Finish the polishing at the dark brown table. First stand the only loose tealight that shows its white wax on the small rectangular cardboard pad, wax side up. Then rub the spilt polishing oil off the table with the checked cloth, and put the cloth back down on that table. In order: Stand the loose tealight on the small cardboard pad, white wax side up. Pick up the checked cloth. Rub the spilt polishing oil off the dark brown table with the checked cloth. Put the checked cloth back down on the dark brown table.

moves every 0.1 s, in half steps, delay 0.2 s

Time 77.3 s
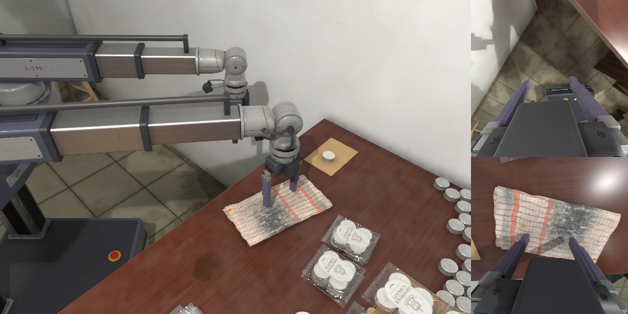C542 R526677404501600499415501447080e501615404 L500677475500600500500500400080e475615475

hold
hold
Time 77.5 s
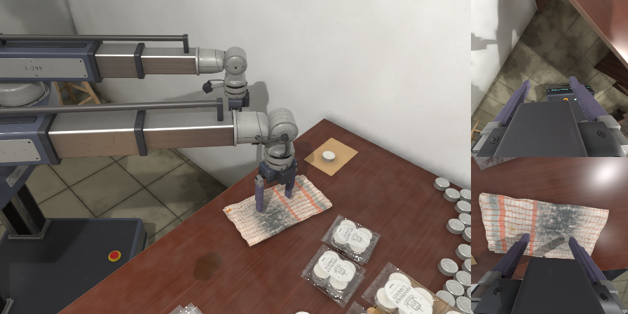C542 R524677402500600500413501450080e498615400 L500677475500600500500500400080e475615475

hold
R500502500 L498502500
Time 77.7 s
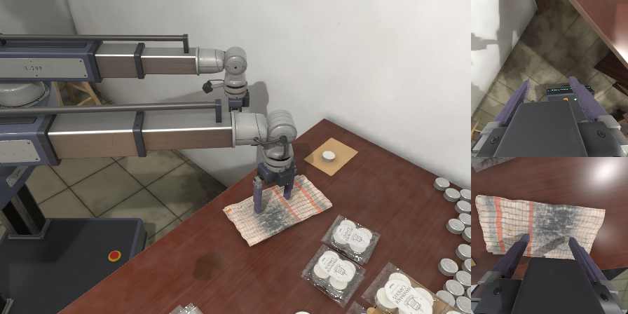C542 R524677402500600500413500450080e498615400 L500677475500600500500500400080e475615475

R498514500e500516502 L498514500e500516500
R498528500e500530502 L500528500e500530500
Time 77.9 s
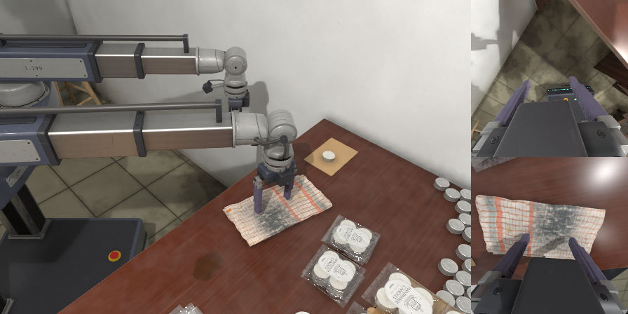C542 R524678402500600500413500450080e498615400 L500678475500600500499500400080e475615475

R498532500e500536502 L500534500e500536500
R500524500e500526500 L500524500e500526500
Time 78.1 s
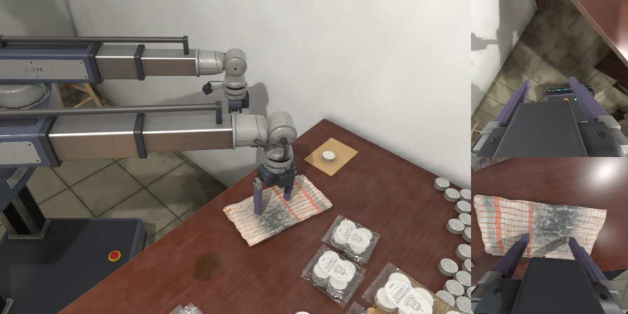C542 R524680402500600500413500450080e498618400 L500680475500600500499500400080e475618475

hold
hold
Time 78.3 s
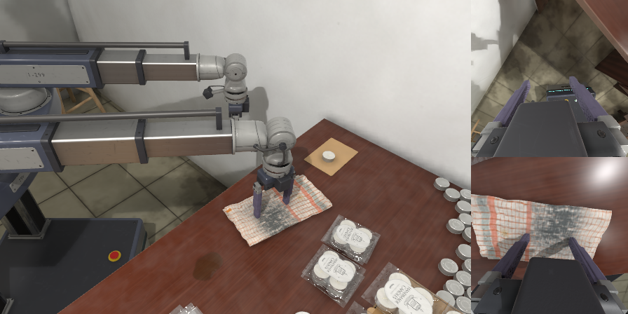C542 R524684402500600500413500450080e498621400 L500684475500600500500500400080e475621475

hold
hold
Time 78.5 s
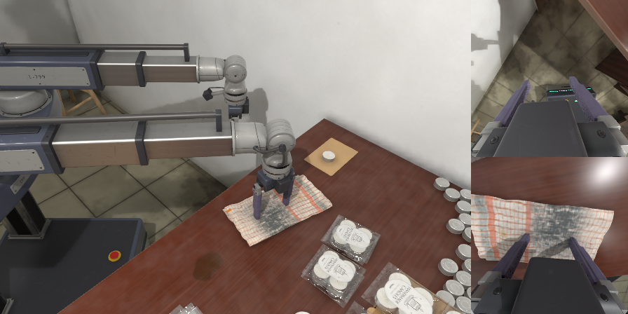C542 R524684402500600500413500450080e498621400 L500684475500600500500500400080e475621475

R498498500500500500489
R498498498500500500490
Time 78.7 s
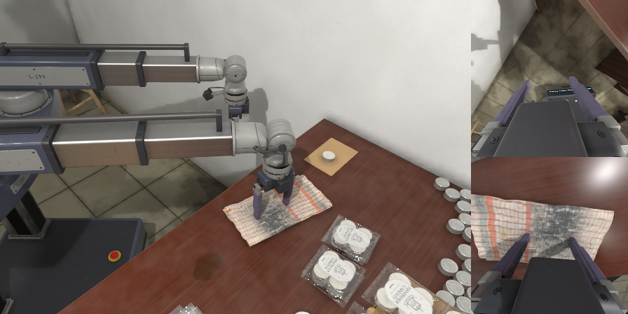C542 R524684402500600500413500450080e498621400 L500684475500600500500500400080e475621475

R498498498500500500490
R497498496
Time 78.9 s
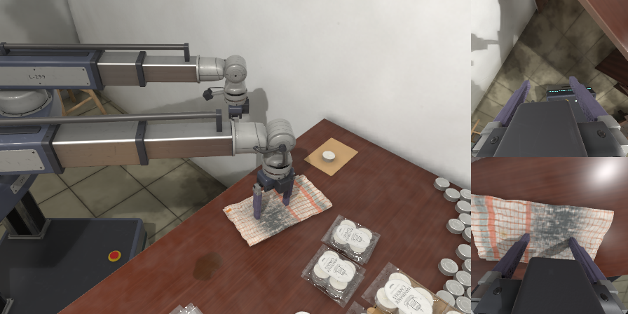C542 R524684402500600500413500450080e498621400 L500684475500600500500500400080e475621475

R497498496500500500490
R497498496500500500490
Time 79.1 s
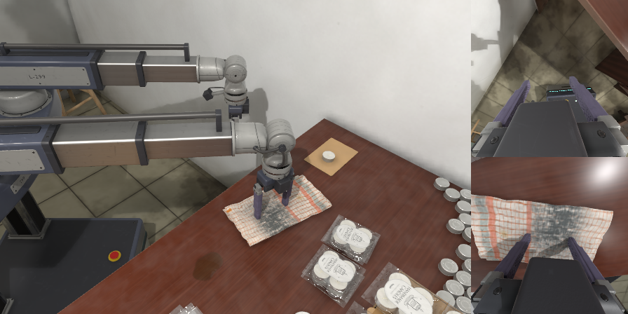C542 R523684402500600500413500450069e498621400 L500684475500600500500500400080e475621475

R495498497500500500490
R495498497500500500490
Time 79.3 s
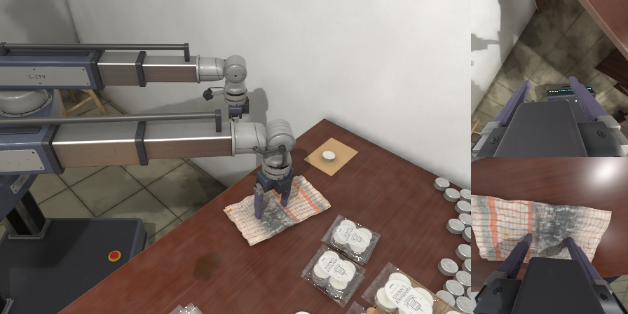C542 R523684402500600500413500450070e498621400 L500684475500600500500500400080e475621475

R495498497500500500490
R498498498500500500490
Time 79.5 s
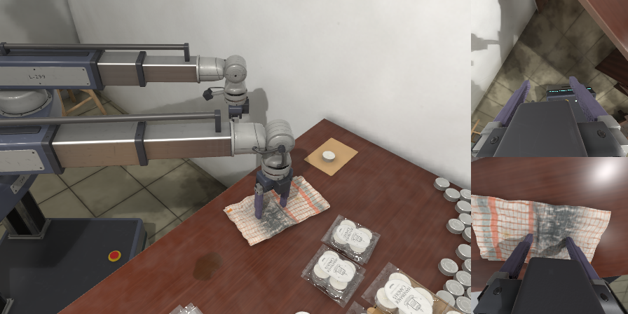C542 R523684401500600500413500450060e498621400 L500684475500600500500500400080e475621475

R498498498500500500490
R498498498500500500490
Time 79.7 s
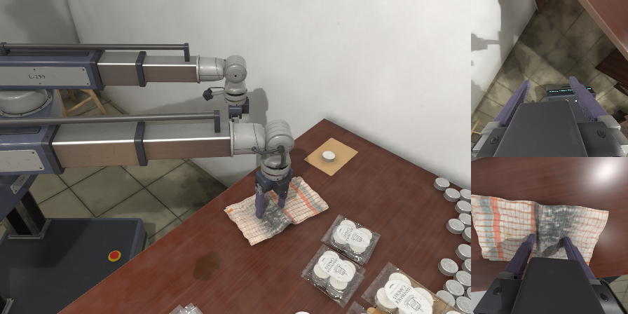C542 R523684401500600500413500450051e497621399 L500684475500600500499500400080e475621475

R497498496500500500490
R497498496500500500490
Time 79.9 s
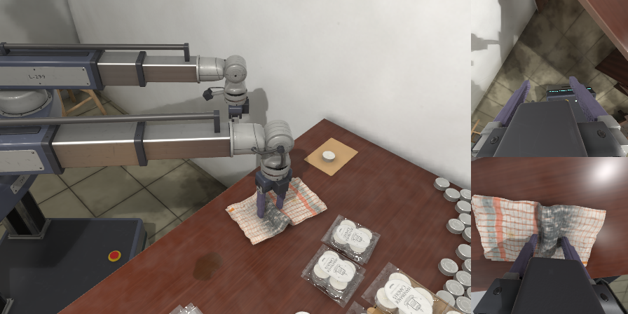C542 R523684401500600500413500450041e497621399 L500684475500600500499500400080e475621475

R498498498500500500490
R498498500500500500490
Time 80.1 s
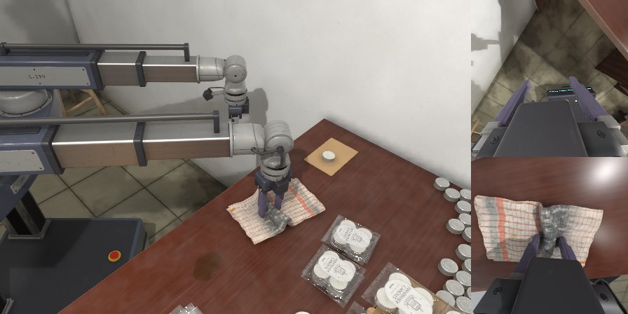C542 R522684401500600500413500450032e497621399 L500684475500600500500500400080e475621475

R500498500500500500490
R500498500500500500490
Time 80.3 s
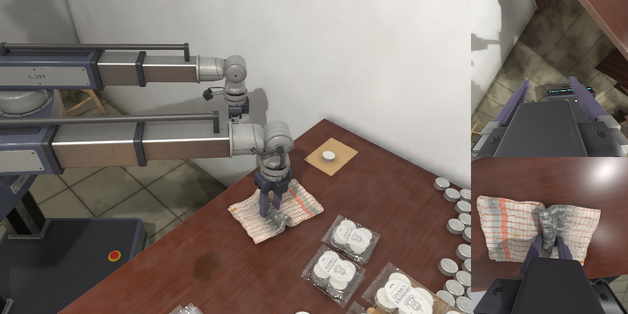C542 R522684401500600500413500450023e497621399 L500684475500600500500500400080e475621475

R500498500500500500490
R500498500500500500493
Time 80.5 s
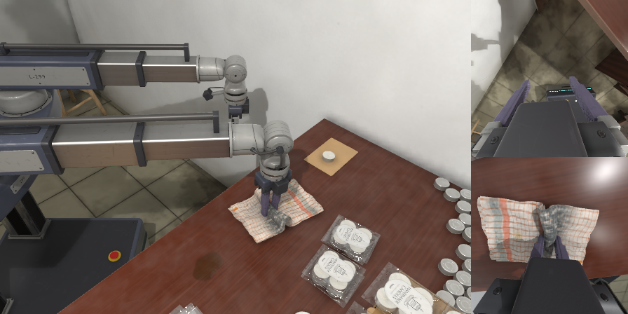C542 R522684400500600500413500450014e497621399 L500684475500600500500500400080e475621475

R500498500500500500494
hold
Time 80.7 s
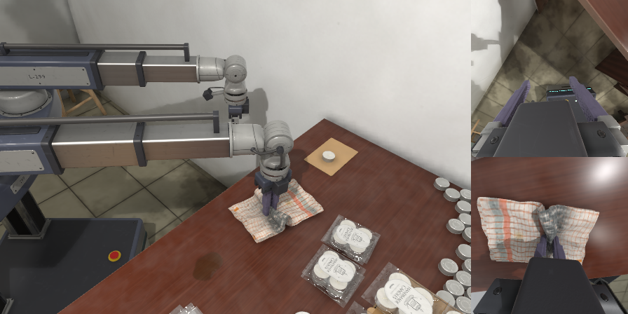C542 R522684401500600500413500450007e497621399 L500684475500600500500500400080e475621475

hold
R485498484
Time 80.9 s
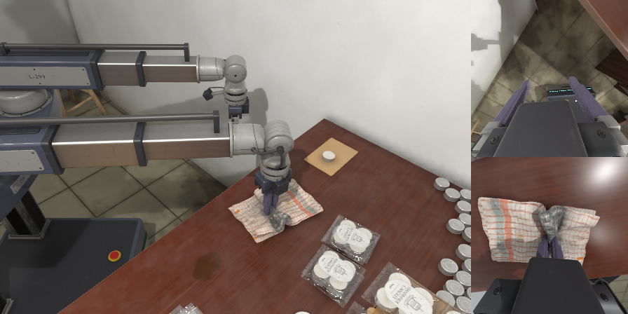C542 R522684401500600500413500450006e497621399 L500684475500600500500500400080e475621475

R470498466
R454498445
